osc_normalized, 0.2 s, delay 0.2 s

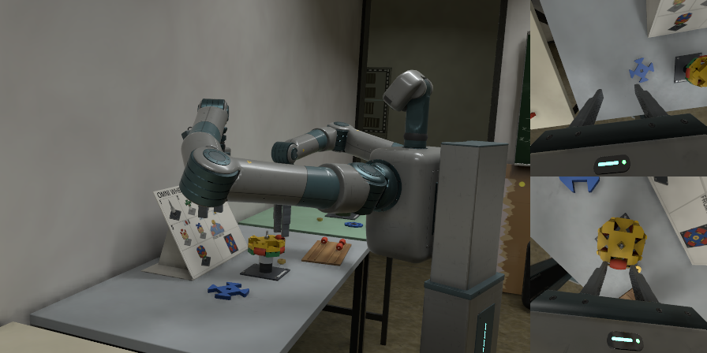R 470 71 138, 0 0 -100, 91 -42 0, 52. L 400 444 263, 0 0 -100, 34 -94 0, 75. Base. Camera -627 1360 540, 67 -73 -13, -73 -68 4

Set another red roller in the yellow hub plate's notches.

[0.005, -0.243, 0.007, 0.009, -0.001, -0.111, 0.19, 0.000, 0.000, 0.000, 0.000, 0.000, 0.000, -0.17, 0.000, 0.000, 0.000]
